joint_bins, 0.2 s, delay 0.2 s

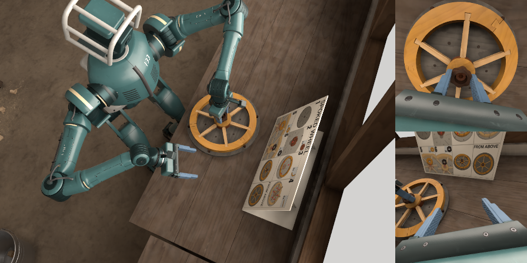R joints 93 59 -87 123 -107 46 27, 488 -109 935, 55 55 -62, 71 -71 0, 91. L joints 121 34 -119 109 -69 73 76, 421 133 870, 0 0 -100, 19 -98 0, 41. Torso joints 255. Base. Camera 889 -318 2081, -37 25 -90, 74 66 -12

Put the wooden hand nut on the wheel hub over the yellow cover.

128 128 128 128 128 128 128 211 124 130 133 128 125 131 49 74 128 128 128 128
